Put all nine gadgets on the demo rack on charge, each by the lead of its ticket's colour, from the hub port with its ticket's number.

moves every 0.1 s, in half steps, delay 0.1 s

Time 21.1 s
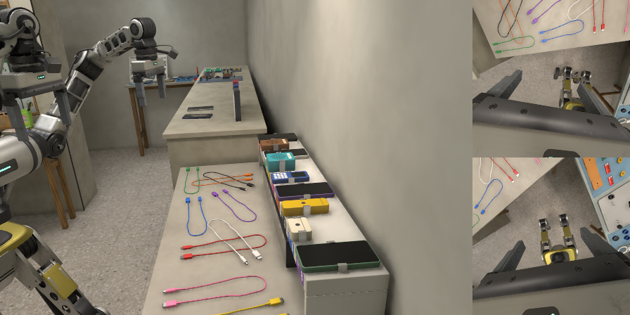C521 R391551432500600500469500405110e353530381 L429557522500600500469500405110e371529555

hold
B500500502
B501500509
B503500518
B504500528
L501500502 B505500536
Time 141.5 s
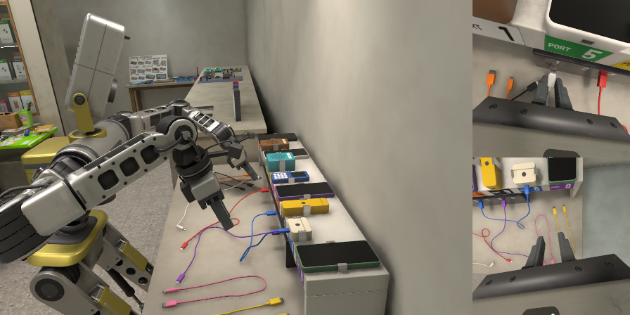C521 R488597403536593508521500402027e411569362 L509641547554584503504500400015e435585602

hold
L502498499
L506496500500498500500
L508496499
L508496497
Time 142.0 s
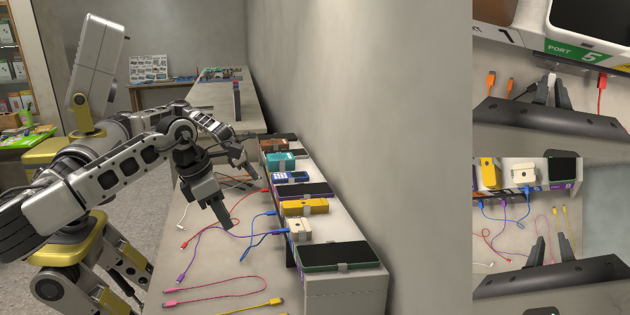C521 R488597403536593508521500402027e411569362 L510640547553584503505500400015e436585601

L506498498
L506498498
L506500498
L504500499
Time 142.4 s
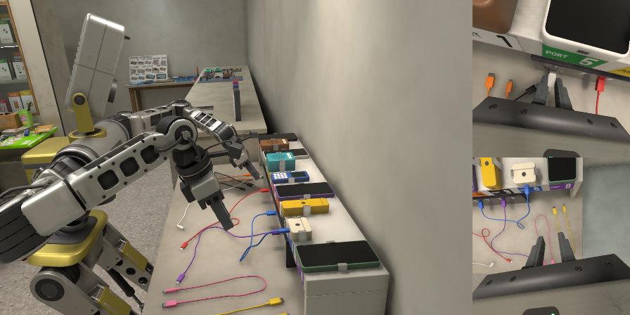C521 R488597403536593508521500402027e411569362 L512640547553584503505500400015e437585601

L504500501
L504500501
L504500501
L504500501
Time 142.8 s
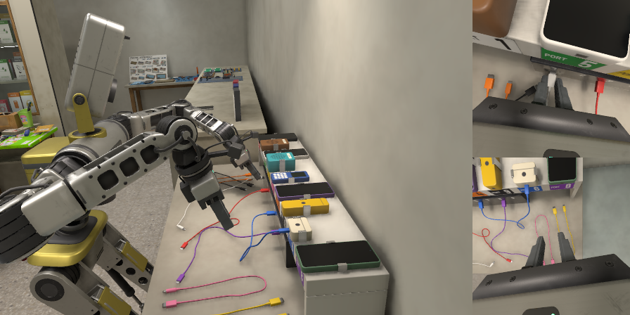C521 R488597403536593508521500402027e411569362 L512640547553585503505500400015e437585600

L506500500
hold
L506498500499500498500
L508500499
L511500501
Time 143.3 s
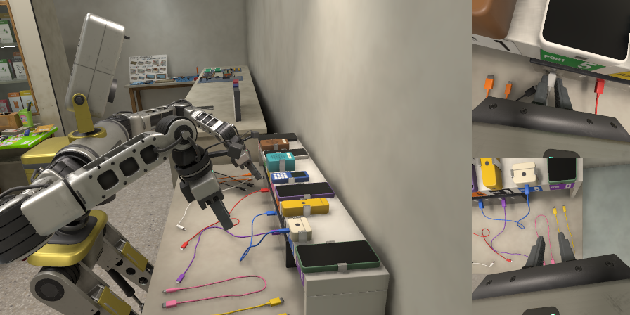C521 R488597403536593508521500402027e411569362 L513640547553585503505500400015e437585600

L511498501499500498500
L511498501
L511498503
L513498502
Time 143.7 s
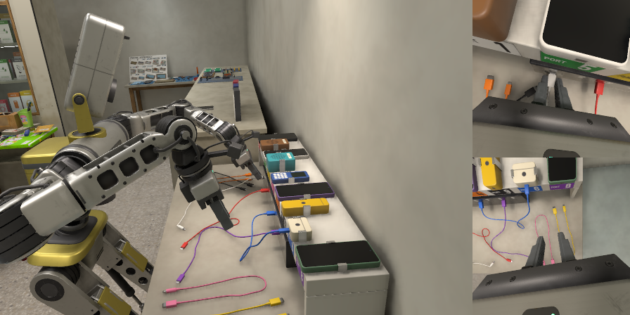C521 R488597403536593508521500402027e411569362 L513640547552585503505500400015e438585600

hold
L515498501
L516498503
L516498503
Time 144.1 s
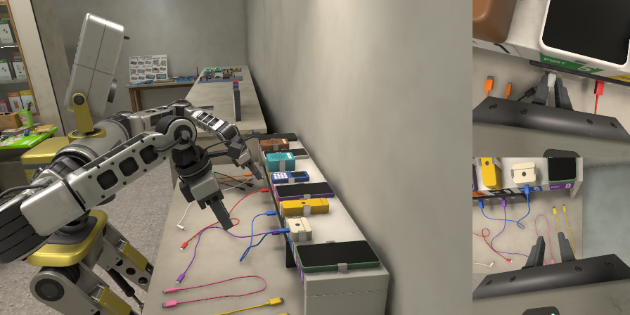C521 R488597403536593508521500402027e411569362 L514640547552585503505500400015e438585600

L515498501
L515498501
L517498501
hold
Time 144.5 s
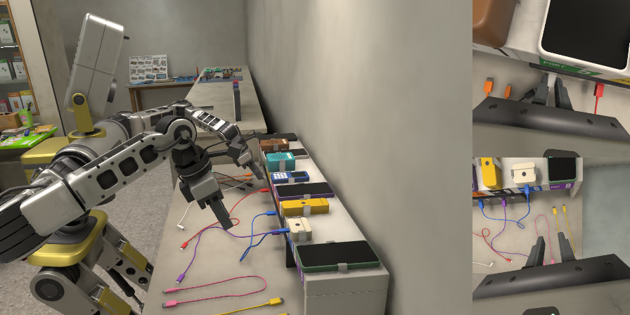C521 R488597403536593508521500402027e411569362 L514640547552585503505500400015e438585599

hold
hold
L511498503
L509498501
L506498500
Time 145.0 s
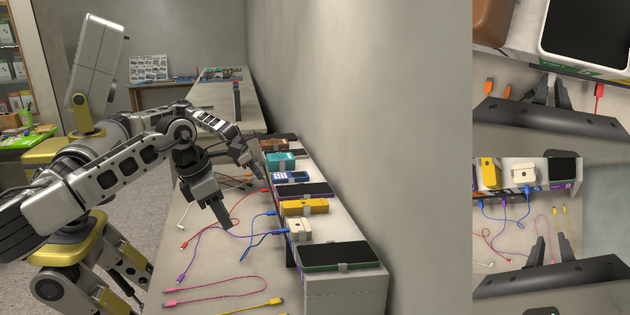C521 R488597403536593508521500402027e411569362 L514640547552585503505500400015e438585599

L504498501
hold
hold
L500500500500500500500
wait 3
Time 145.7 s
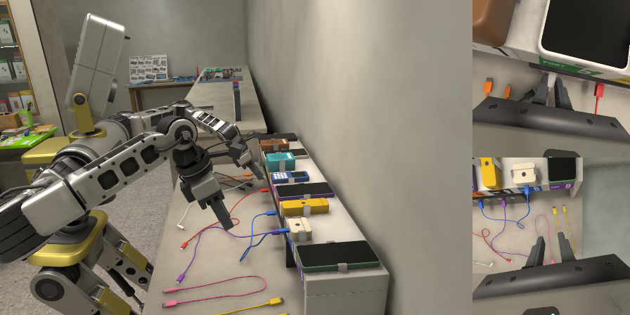C521 R488597403536593508521500402027e411569362 L514640547553585503505500400015e438585600

L500500500500500500514
L500500500500500500513
hold
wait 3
Re497492497 L500492500e500490500
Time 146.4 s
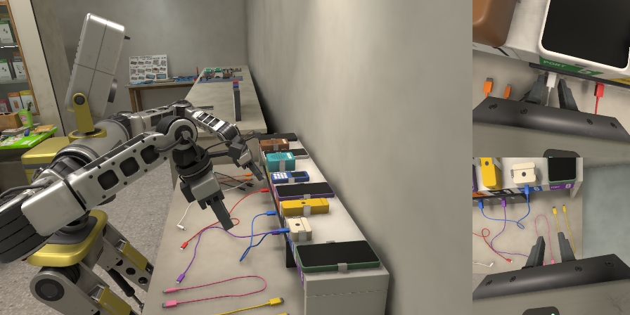C521 R488597403536593508521500402027e411569362 L514640547553585503505500400028e438585600

L498484501
L494474500
L485470499499502503500
L477466501499512504500
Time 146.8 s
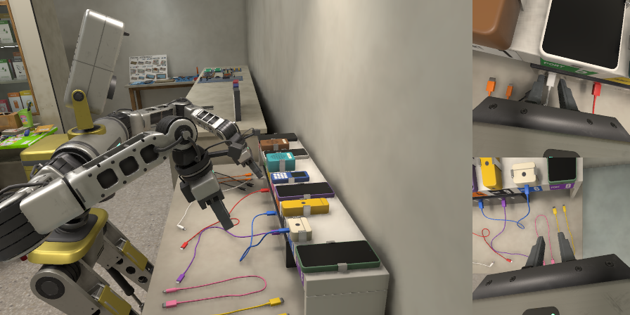C521 R488598403536593508521500402027e411568362 L513636547553585502505500400028e437582600

L470472506499522504500
L472484511501530502500
L478492516501536502500
L484496516501538502500
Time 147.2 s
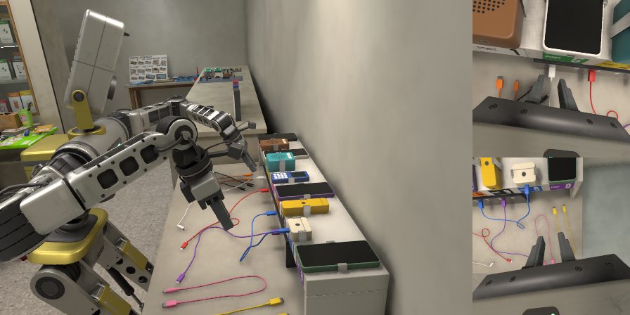C521 R488597403536593508521500402027e411567362 L507631549550586492483500401028e430581606

L487498517500538500500
L491502516500540500500
L491510518500540500500
L493526517500538500500
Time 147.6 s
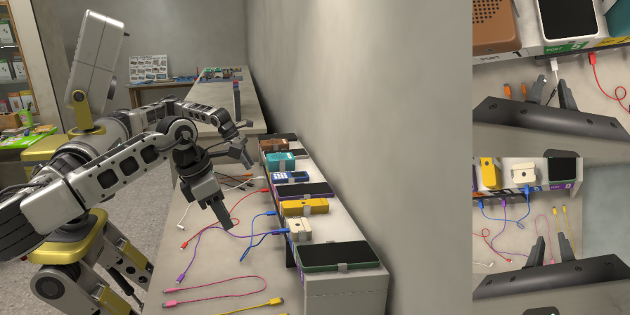C521 R488597403536593508521500402027e411567362 L505631552546586479459500409028e423582610

L496538518500536500500
L497542516500534500500
L496540514500528500500
L497532509502518499500
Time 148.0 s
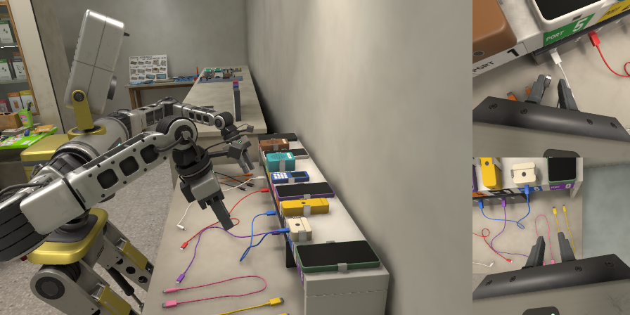C521 R488597403536593508521500402027e411567362 L504639556539586468437500422028e421585611

L497520505502510499500
hold
L501502502500502500500
hold
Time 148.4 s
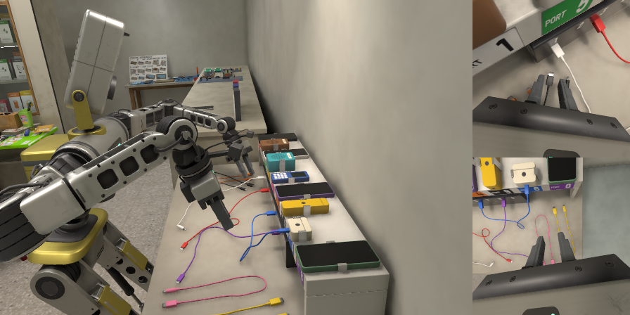C521 R488597403536593508521500402027e411567362 L504642557537586466432500427028e421586611

L500500500
hold
L499506498
L499512498
L499522498e506498498
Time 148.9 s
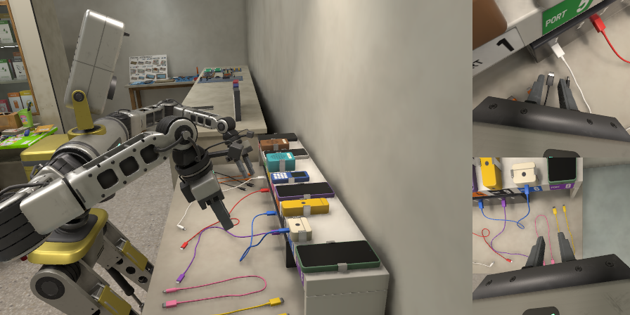C521 R488597403536593508521500402027e411567362 L504643557537586466432500427028e421586610

L502528499
L502528499499500503500
L501528497
L501524497
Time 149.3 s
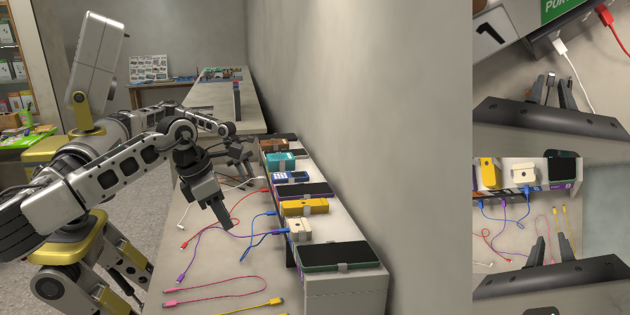C521 R488597403536593508521500402027e411568362 L504649557536587465432499427028e422587610

L501516497
L500508500
hold
hold
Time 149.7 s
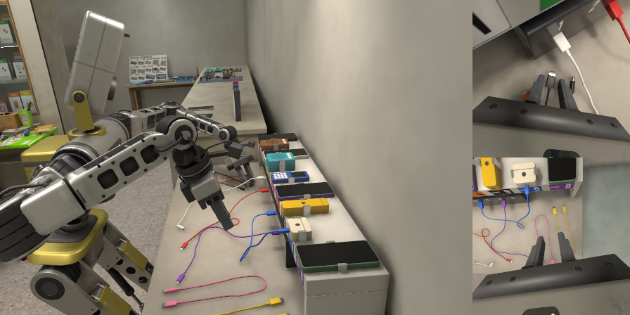C521 R488597403536593508521500402027e411568362 L504652556536587465432499427028e423588609

L500500500500502500472
hold
L500500500500500500500
hold
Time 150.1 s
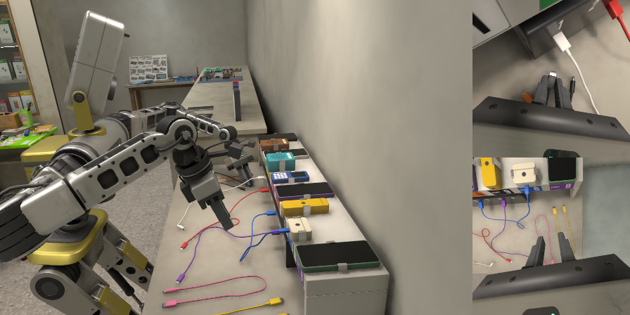C521 R488597403536593508521500402027e411568362 L504652556536587465432499427015e423588609

hold
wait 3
L498492501
L496484499
L493470498502498499500
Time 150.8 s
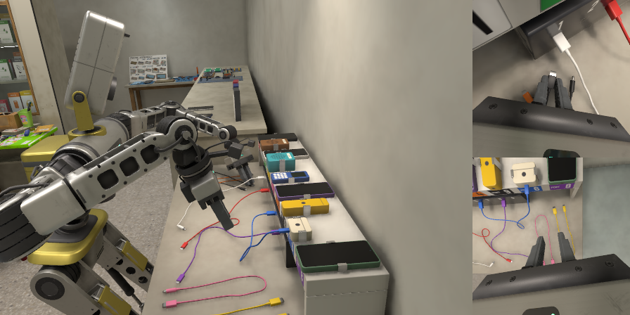C521 R488597403536593508521500402027e411568362 L504650556536587465432499427015e422587610

L491458497502496499500
L489444497500494500500
L485440494500490500500
L482442485500486500500
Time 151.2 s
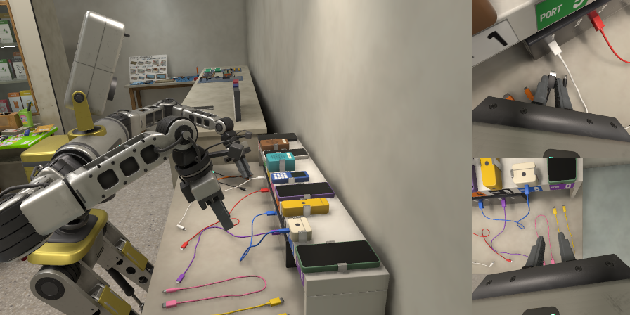C521 R488597403536593508521500402027e411568362 L501639556538587468435500424015e419584611

L482450472500482500500
L487460460500480500500
L489466449500478500500
L492474444500478500500e533484485
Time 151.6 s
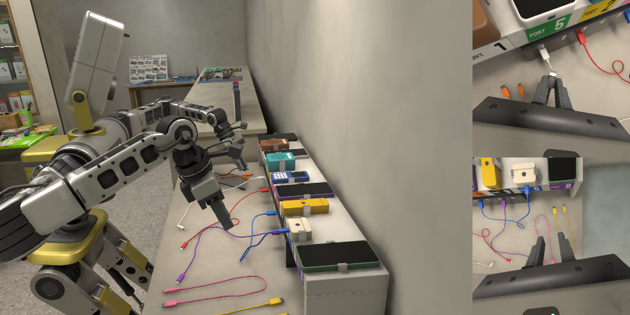C521 R488597403536593508521500402027e411568362 L498630548543587474447500415015e421582611

L493478441500480500500
L494484439500480500500
L494486439500480500500
L498486437500480500500
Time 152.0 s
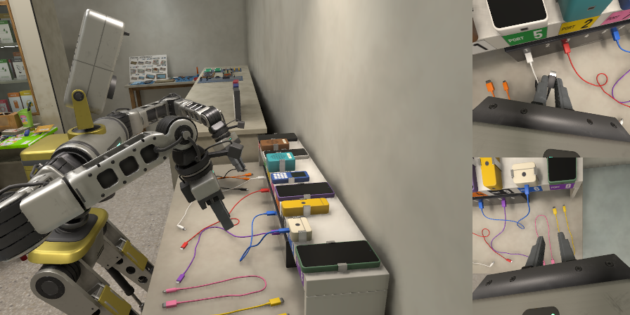C521 R488597403536593508521500402027e411567362 L496626535546587481461501408015e430579605

L500486437498478501500e558484458
Re498502501 L502490438498478501500
L504492437500478500500e556484446
Re501510502 L504492437500478500500
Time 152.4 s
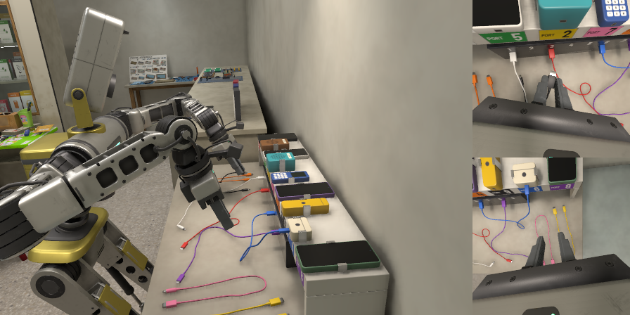C521 R488598403536593508521500402027e411568362 L497624520549587489478500402015e442577595

L504484437500478500500
L503488440500480500500
L505494439500480500500
L506494437500480500500
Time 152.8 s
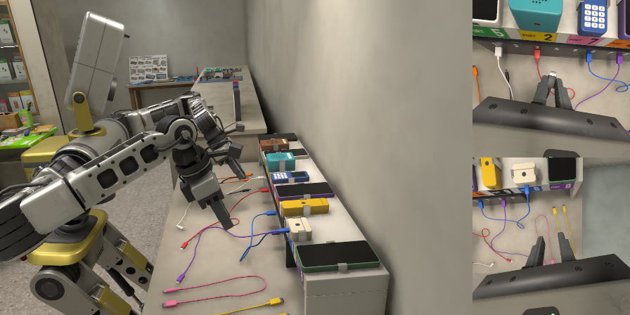C521 R488597403536593508521500402027e411568362 L497622509550587496491501400015e453573581

L506494437499480498500
L509494438499480498500
L511496437500480500500
L513496437500480500500
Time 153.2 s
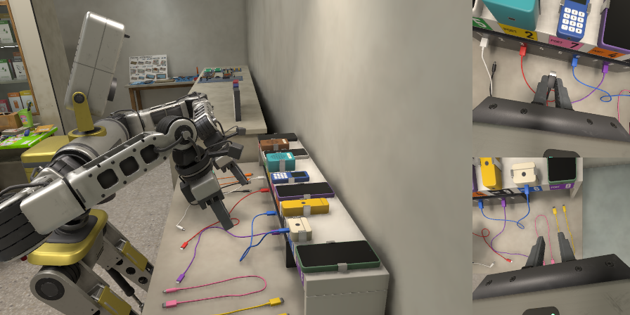C521 R488597403536593508521500402027e411568362 L499621495550587504507501400015e460572564

L513496437500480500500
L513496439500482500500
L514498441499482498500e509494425
L513498445499484498500
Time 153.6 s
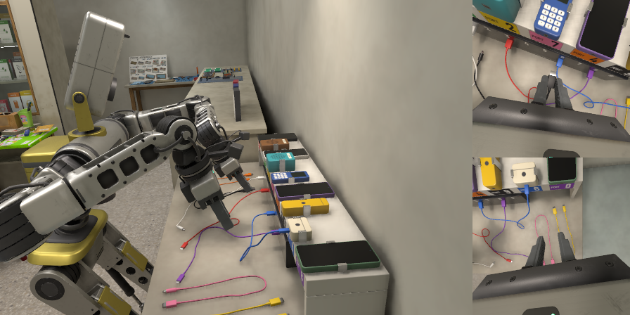C521 R488597403536593508521500402027e411567362 L502620482549587511521501402015e463572547

L510498454500486500500
L508500468498490501500
L506498481
L503498491
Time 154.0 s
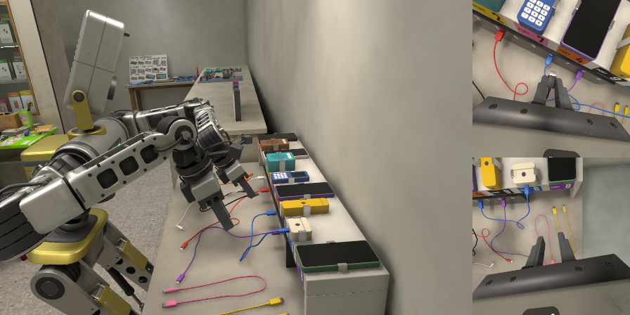C521 R488597403536593508521500402027e411567362 L504620474548587514528500404015e463572537

hold
L500500500500500500500
hold
hold
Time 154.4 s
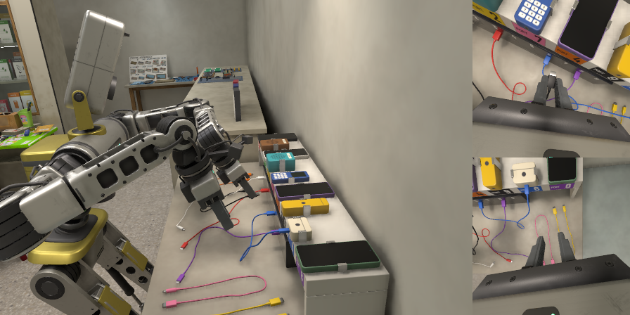C521 R488597403536593508521500402027e411567362 L504620474548587514528500404015e463572537

hold
hold
B500500499
B500500489
B500500472
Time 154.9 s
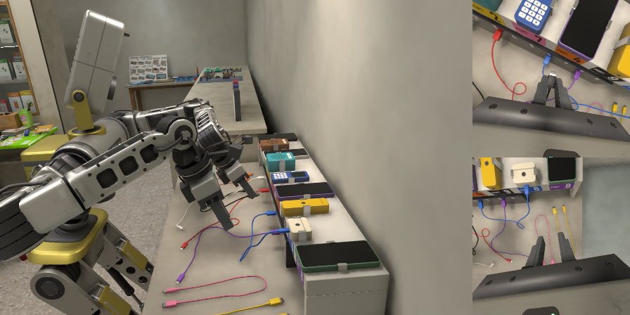C521 R488597402536593507520500402027e409567361 L504620473548587514527500404015e463572536

R499500496 L499500496 B500500454
B500500443
L499500496 B500500440
B500500446
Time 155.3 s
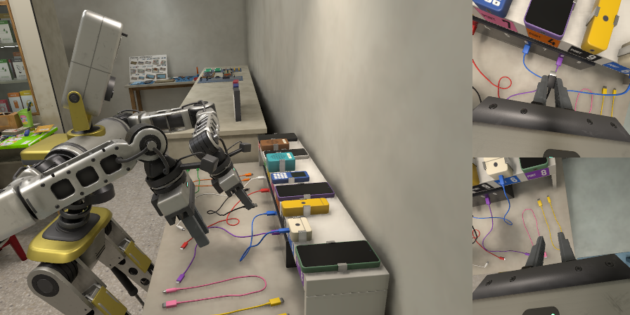C521 R471597384537593501503500400027e389567358 L499620451550587505510500401015e470572522

B500500459
L501500502 B500500478
L501500504
R503500503
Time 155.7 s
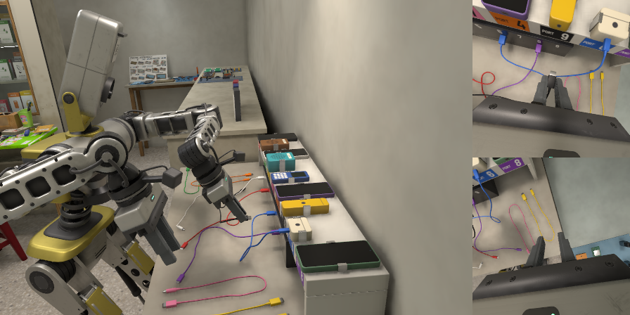C521 R465597378537593499497500400027e379567357 L497620444550587502504500400015e472572515

hold
L500500500
hold
hold
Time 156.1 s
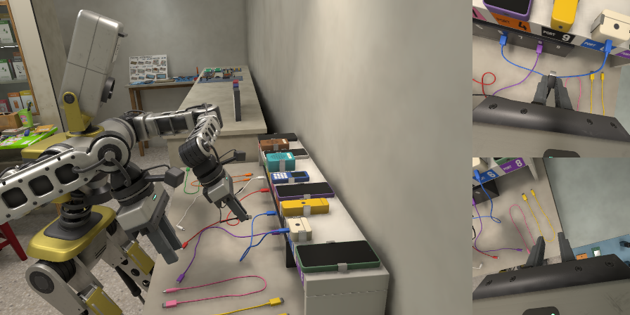C521 R465597379537593499497500400027e380567358 L497620444550587502504500400015e472572515

hold
hold
hold
hold
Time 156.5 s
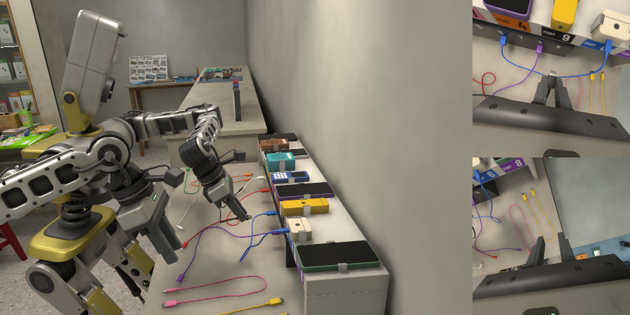C521 R465597379537593499497500400027e380567358 L497620444550587502504500400015e472572515

hold
hold
hold
hold
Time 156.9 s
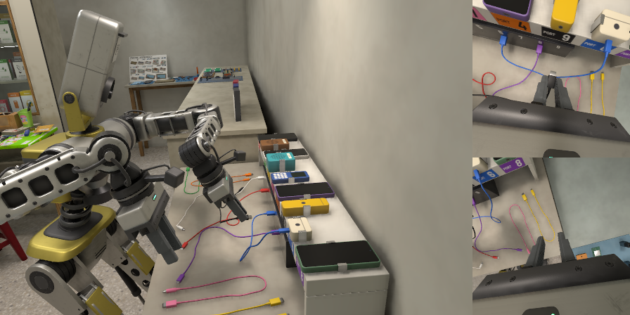C521 R465597379537593499497500400027e380567358 L497620444550587502504500400015e472572515

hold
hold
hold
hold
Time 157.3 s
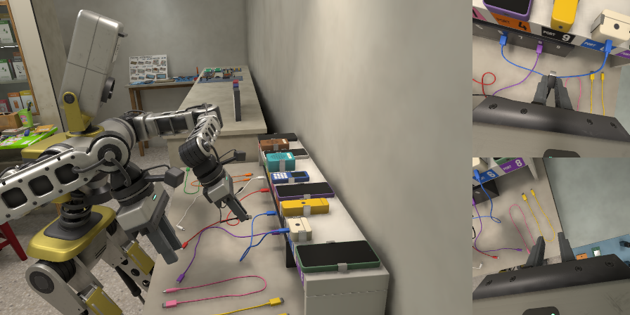C521 R465597379537593499497500400027e380567358 L497620444550587502504500400015e472572515

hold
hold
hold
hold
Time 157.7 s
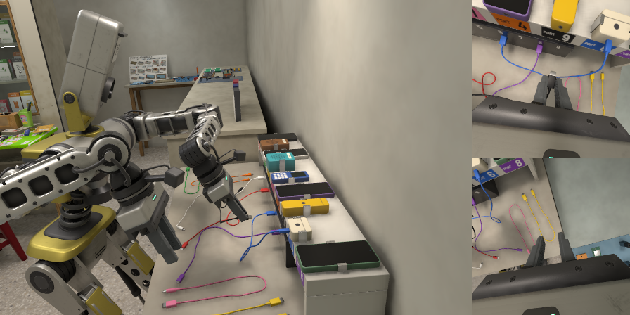C521 R465597379537593499497500400027e380567358 L497620444550587502504500400015e472572515

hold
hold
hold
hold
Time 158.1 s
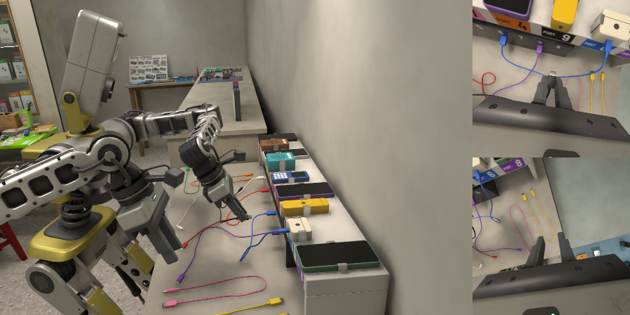C521 R465597379537593499497500400027e380567358 L497620444550587502504500400015e472572515

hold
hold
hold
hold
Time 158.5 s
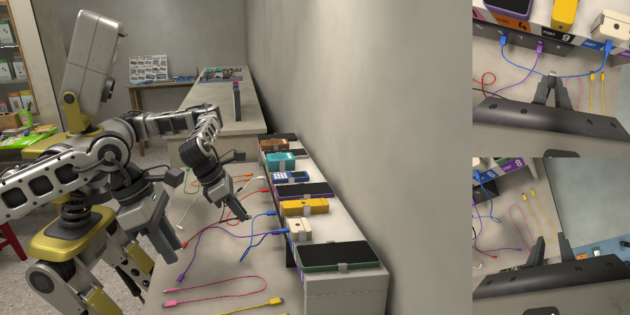C521 R465597379537593499497500400027e380567358 L497620444550587502504500400015e472572515

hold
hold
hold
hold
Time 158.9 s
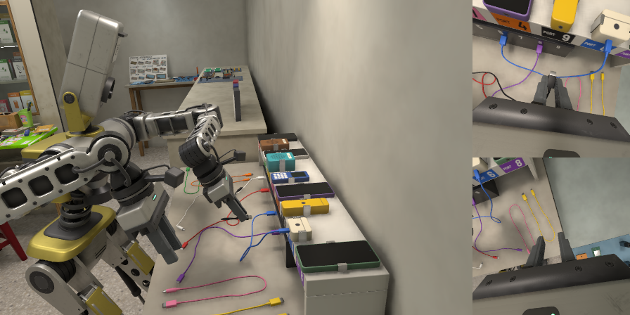C521 R465597379537593499497500400027e380567358 L497620444550587502504500400015e472572515

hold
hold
L506502500
L514506497
L528514495
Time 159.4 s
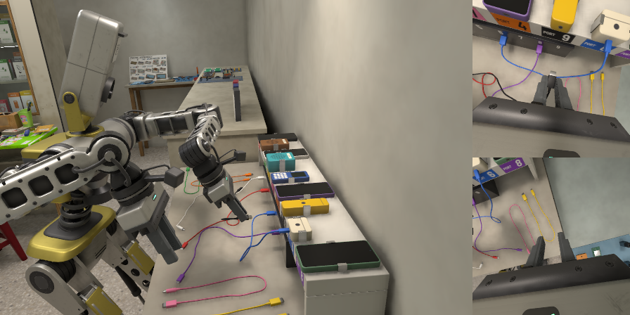C521 R465597379537593499497500400027e380567358 L498620444550587502504500400015e472572515

L540522495
L547532495
L547538495
L539548496
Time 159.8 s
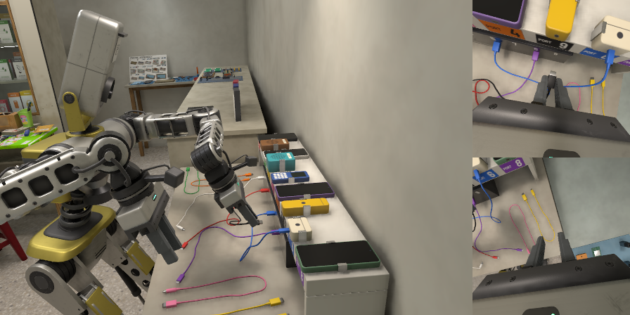C521 R465597379537593499497500400027e380567358 L506625443550587502505500400015e472576513

L531554498
L523556501499500503500
L519548500
L515534501
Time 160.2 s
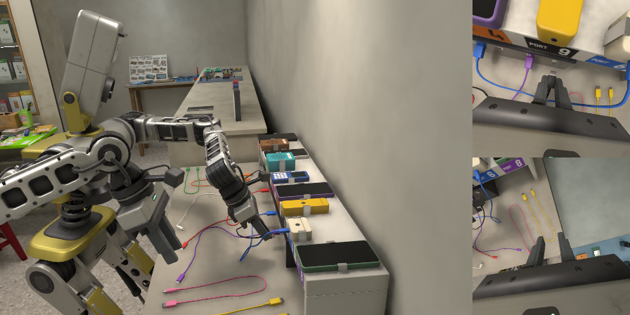C521 R465597379537593499497500400027e380567358 L513638443549587502505500400015e472583512

L511520501e499504496
hold
hold
L500502500
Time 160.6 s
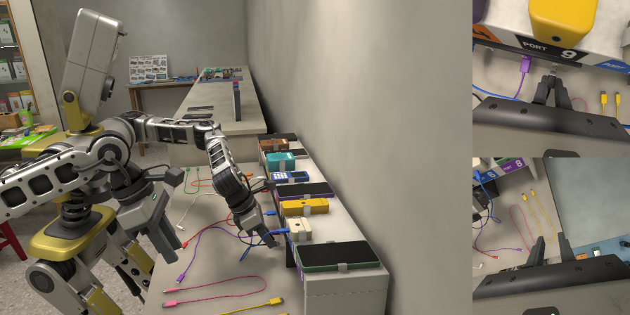C521 R465597379537593499497500400027e379567357 L514640443549587502505500400015e472584511

hold
hold
L501500502
L503500503
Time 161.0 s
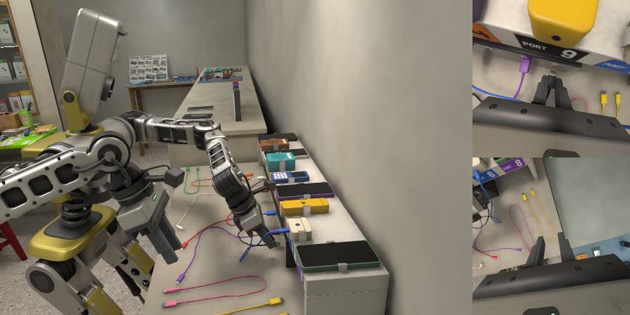C521 R465597379536593499497500400027e379567357 L514640443549587502505500400015e472584511

L508500504
L507502502
L505502503
L504500501
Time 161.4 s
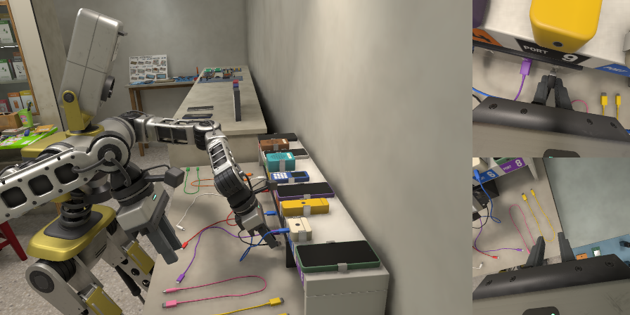C521 R465597379537593499497500400027e379567357 L516641443549587502505500400015e472584512

L504500501
L504500499
L504500499
L504498501
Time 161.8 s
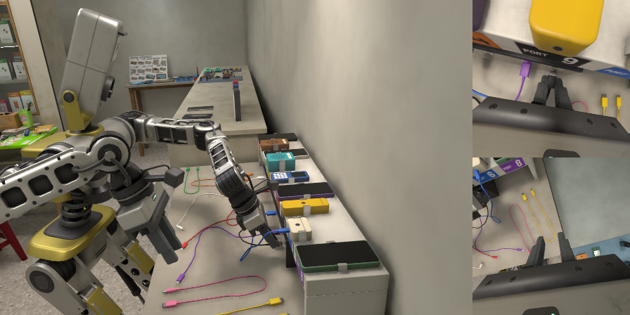C521 R465597379537593499497500400027e379567357 L517641443549587502505500400015e472584511

hold
L504500501
hold
L506498500
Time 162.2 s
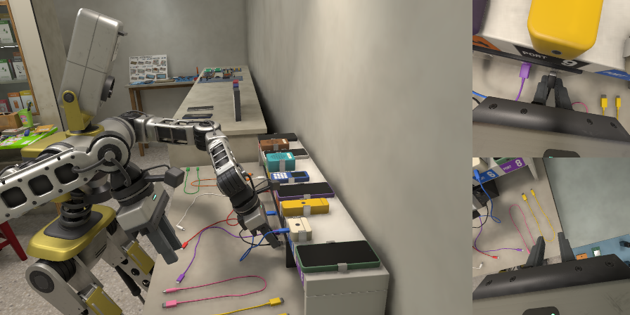C521 R465597379537593499497500400027e379567357 L517641443549587502505500400015e471584511

hold
L506500500
L508500499
L509500501
